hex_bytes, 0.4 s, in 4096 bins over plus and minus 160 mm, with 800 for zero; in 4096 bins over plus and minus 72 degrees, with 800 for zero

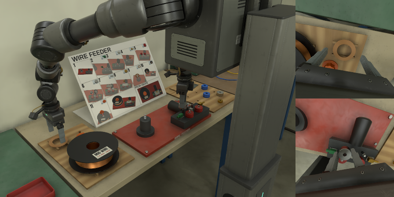R 160 624 1156, 0 100 0, 30 0 95, 39. L -400 673 980, 0 100 0, -66 0 75, 102. Base. Camera 731, -1 46 89, 100 1 0

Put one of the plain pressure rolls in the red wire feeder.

7F77FB8EE800800800BC880080080080080080012A800800800
